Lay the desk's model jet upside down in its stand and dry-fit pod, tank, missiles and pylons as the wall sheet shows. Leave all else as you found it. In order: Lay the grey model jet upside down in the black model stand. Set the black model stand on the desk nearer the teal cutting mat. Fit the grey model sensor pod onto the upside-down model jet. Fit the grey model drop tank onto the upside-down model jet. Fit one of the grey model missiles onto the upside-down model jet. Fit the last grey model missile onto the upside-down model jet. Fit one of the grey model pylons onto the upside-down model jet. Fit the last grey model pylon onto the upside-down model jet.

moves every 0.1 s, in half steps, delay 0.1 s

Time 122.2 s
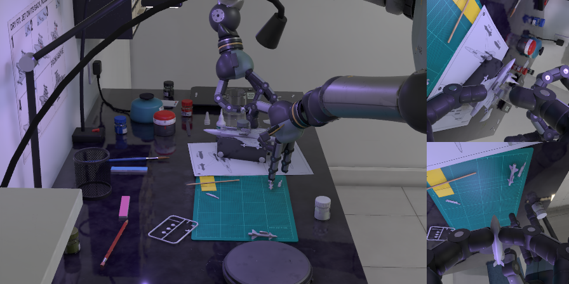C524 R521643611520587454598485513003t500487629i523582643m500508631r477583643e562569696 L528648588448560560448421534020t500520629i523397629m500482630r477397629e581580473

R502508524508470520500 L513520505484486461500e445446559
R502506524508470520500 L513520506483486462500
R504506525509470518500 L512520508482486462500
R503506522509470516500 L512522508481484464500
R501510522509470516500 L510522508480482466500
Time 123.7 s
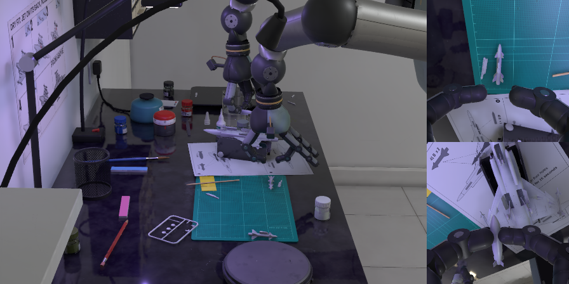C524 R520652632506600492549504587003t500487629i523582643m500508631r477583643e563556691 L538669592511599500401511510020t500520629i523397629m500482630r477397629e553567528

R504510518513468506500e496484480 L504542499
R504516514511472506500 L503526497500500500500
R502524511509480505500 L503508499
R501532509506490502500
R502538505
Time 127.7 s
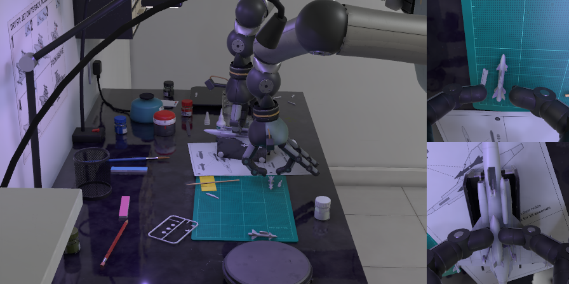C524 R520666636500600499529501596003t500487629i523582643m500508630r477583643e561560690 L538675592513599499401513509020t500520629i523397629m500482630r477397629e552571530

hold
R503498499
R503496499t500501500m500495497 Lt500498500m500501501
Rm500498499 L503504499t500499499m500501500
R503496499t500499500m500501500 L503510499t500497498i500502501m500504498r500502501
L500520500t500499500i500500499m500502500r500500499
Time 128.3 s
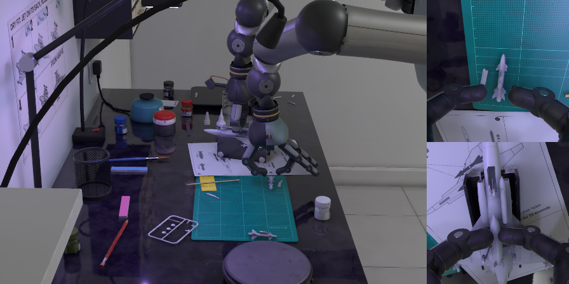C524 R521666636500600499529501596004t500487629i523582643m500508631r477583643e561560690 L538676592513599499401513509018t500519629i523398629m500483631r477398629e552572531

Rt500499500m500501500 L500526500i500499499m500501500r500499499
R500494500t500498500m500501500 L503524499t500498499i500501502m500503499r500501501
R500488500t500497500m500503500 L503516499t500498500i500499500m500501500r500499500
R503478499t500496500i500506497m500506500r500506497 Lt500499499i500501501m500502499r500501501
R503468499t500498500i500513492r500513492 L503502499t500500501i500499499m500500501r500499499
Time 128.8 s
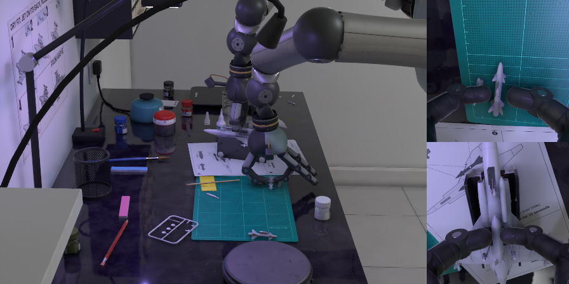C524 R520664636500600499529501596009t500484629i523583643m500511631r477583643e561558690 L538682592513599499401513509013t500517628i523398630m500486630r477398630e551575532

R503452497i500513491r500513491 Lt500499500i500499499m500501500
R505442498i500511492r500511492 Lt500498499i500501501m500504499r500504504
R504460499i500509493r500509493 Lt500499500i500498498m500499500r500499500
Lm500498501
Ri500504497r500504497
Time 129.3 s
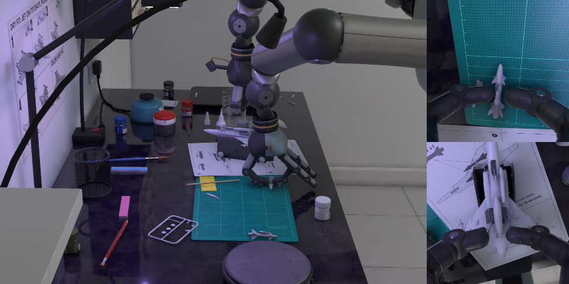C524 R521653636500600499529501596015t500483629i523600632m500515631r477600632e564553691 L538682592513599499401513509011t500516628i523399631m500487630r477398630e551575532

Ri500502498 Lm500499501
hold
Ri500501499
Ri500503497 L503500499
L502502501
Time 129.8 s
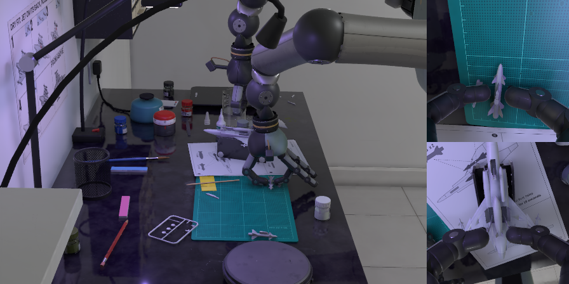C524 R521653636500600499529501596015t500483629i523600631m500515631r477602630e564553691 L538682592513599499401513509013t500516628i523399631m500486631r477399630e551575532

Rr500501499 Lt500498501i500498498m500502500
Lt500496501m500505500
Lt500496501m500505500
Lt500496501m500505500
Lt500497501m500505500
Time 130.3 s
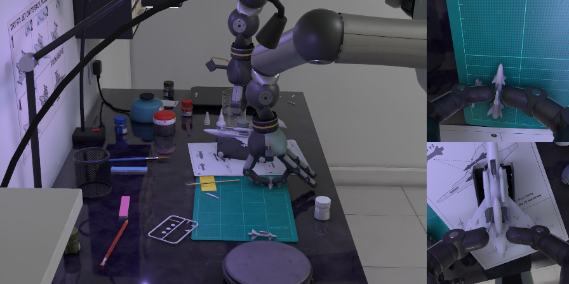C524 R521653636500600499529501596015t500483629i523601631m500515631r477601630e564553691 L538682592513599499401513509004t500511629i523400631m500490631r477399630e551575532

Lt500499500m500503500
L503502497t500500499i500499499m500503498r500500499
Lt500499498i500502501m500504496r500503502
L503500499i500504503m500504497r500505504
Lt500497499i500504503m500505498r500504503
Li500502501r500502501
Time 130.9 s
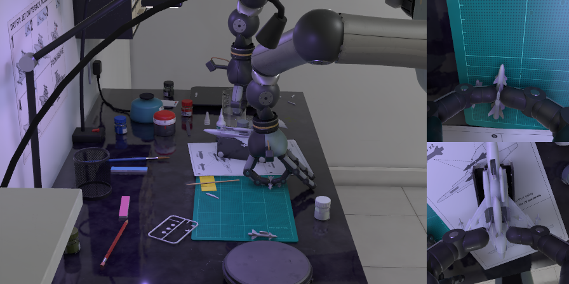C524 R521653636500600499529501596015t500483629i523601631m500515631r477601630e564553691 L538682592513599499401513509002t500511628i523406636m500492630r477406636e551575532

hold
Li500499499m500504498r500498499
hold
Rt500494507m500507506
Rt500478515m500525515
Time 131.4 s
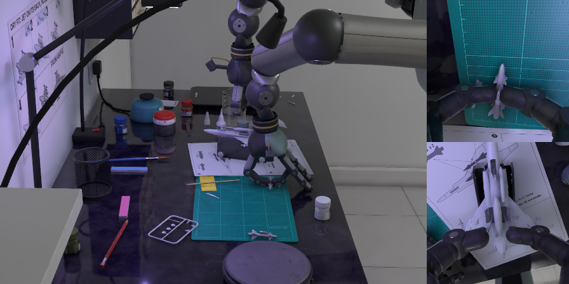C524 R521653636500600499529501596016t500482629i523601631m500515631r477601630e564553691 L538682592513599499401513509001t500511628i523412640m500492630r477408638e551575532

Rt500456517m500540516
Rt500451510m500545509
Rm500531502
Rm500521498
Rt500490497m500510498
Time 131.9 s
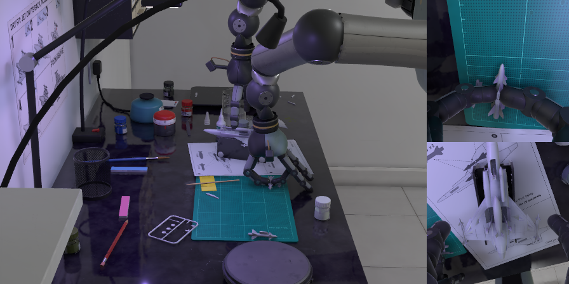C524 R521653636500600499529501596118t500431647i523601631m500567648r477601630e564553691 L538682592513599499401513509001t500511628i523412640m500492630r477407637e551575532

hold
R503496497498504499500t500499499i500502498m500499500
R505482491491514495500t500503499m500495500 L503492499
R508466488486524491500t500507499m500491500 L504484499
R508460488483530488500t500509499m500490499 L504470501
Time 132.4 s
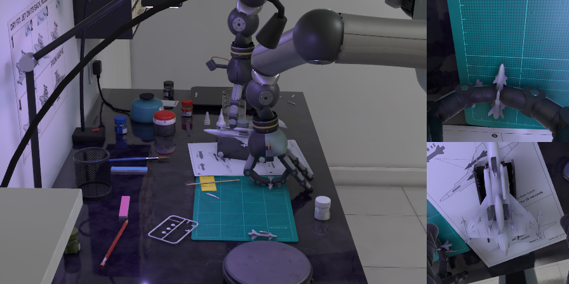C524 R521651635502600495536504593123t500429645i523600632m500569647r477601630e565554694 L538681592513599499401513509001t500511628i523412640m500492630r477407637e551574531

R509460486481530487500t500510500m500490500e510500518 L502460505502500501500
R510464484482530485500t500509500m500490500 L501454504516504508500
R512464483484530484500t500507500m500489500 L504454501533508514500
R512466483485528482500t500506500m500489500 L505450498543508517500
R512464483485528482500t500506500m500489500 L506446500546508520500
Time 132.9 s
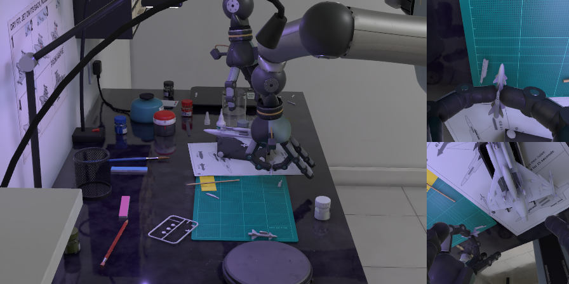C524 R524641631512597477562511578094t500441645i523600632m500553647r477601630e568554700 L538670594506599515401504514001t500511628i523412640m500492630r477407637e555570514

R512464485486528480500t500507500m500495500 L506446502549510523500
R511464487486528480500t500508500m500495500 L507448505548510525500
R511464487486528480500t500509500 L507450505546508525500e560528396
R513464488486526478500t500499500m500496500r500501499 L506450506546508525500
R511464487489526477500t500502500i500500499m500490499r500499501 L504454506546506527500
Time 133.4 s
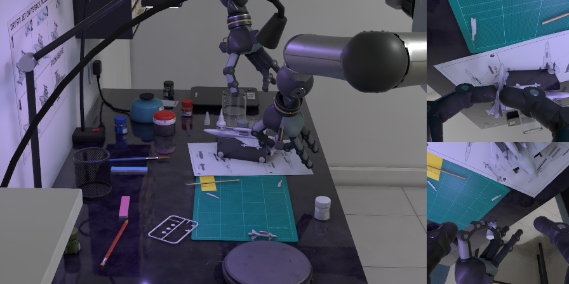C524 R527631626521589460582506557076t500451645i523600632m500544647r477601630e570557705 L539656596488582556405474517000t500511628i523412640m500492630r477407637e570576484

R512464485489526477500t500500499i500503497m500500499r500501499 L502456505545504528500
R512466483488524475500t500504499m500503500r500502498 L503454503544504530500
R514466484488524473500t500505500i500502498 L503452503544504530500
R512464483490524473500t500504500i500502498 L502452505544502532500
R512464483490522473500r500503497 L506452508544502532500
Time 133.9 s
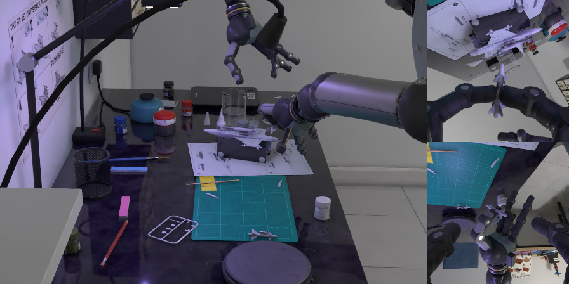C524 R530621622529578445593490535073t500453645i523598633m500543646r477600631e571561708 L539642598472547584417444504000t500510628i523412640m500492630r477407637e588590468

R512464483490522473500i500505495 L506454508544500532500
R512462485491520471500 L503456510544498532500
R512462485489520471500 L504456512543496534500e502550507
R510466482490520469500 L504454512543496534500e490552518
R512472483492518470500 L504456512543494534500e484562526
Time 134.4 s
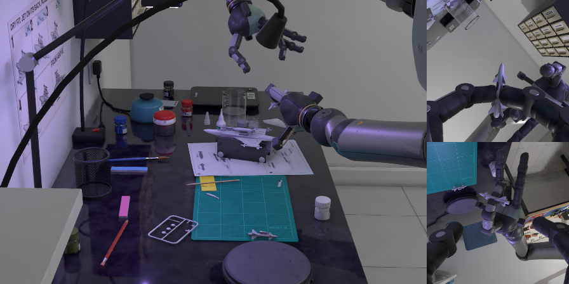C524 R533611617536564432593467518071t500455645i523597634m500544647r477600631e571568710 L540628600463500593439425476000t500510628i523412641m500493630r477407637e593603467

R513478481492516474500 L504456512543492534500e479568537
R518498472495510483500 L506456513544492532500e473572548
R518514466 L505458515541492529500
R513514475 L505474510525494519500
L504492506510498508500
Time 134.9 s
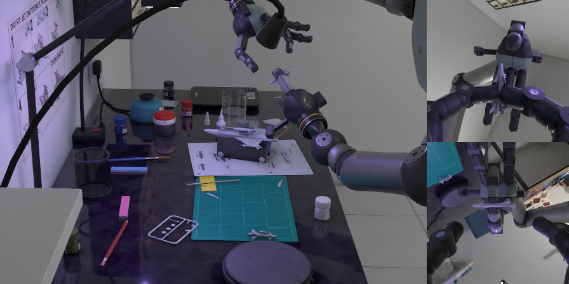C524 R536609609539555426587452511071t500455645i523598634m500544647r477600631e570575711 L540616602462457582464425444000t500510628i523412641m500493630r477407637e588618477

R504500499
hold
L504498501
hold
hold
R502500501
